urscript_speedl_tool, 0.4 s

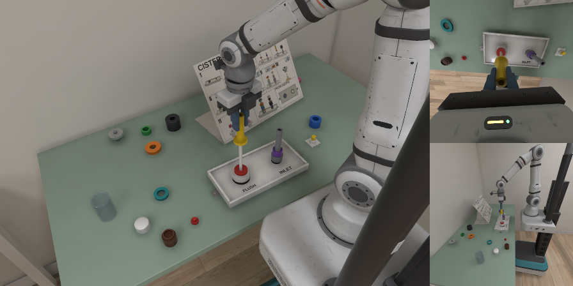R 30 579 654, 0 100 0, 78 0 62, 20. Base. Camera 1627, -5 70 71, 100 7 0

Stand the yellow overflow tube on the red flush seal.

speedl(in_tool([-0.001, 0.001, 0.017, 0.00, 0.00, 0.00]), a=5)
rq_move(254)
set_base([0.000, 0.000, 0.000])
